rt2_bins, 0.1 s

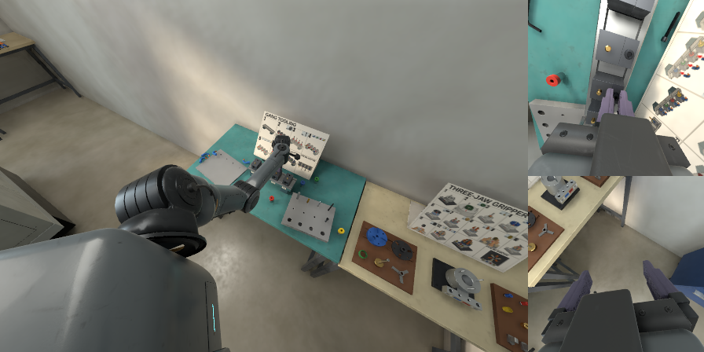R 531 -294 1105, 61 -12 -79, -4 -99 11, 94. L 409 641 982, -1 0 -100, 65 76 0, 12. Base. Head 76 56. Camera 177 69 1800, 14 55 -83, 97 -24 0

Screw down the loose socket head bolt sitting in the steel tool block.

0 128 128 128 128 128 128 0 128 128 128 128 128 87 255 128 128 128 128 128
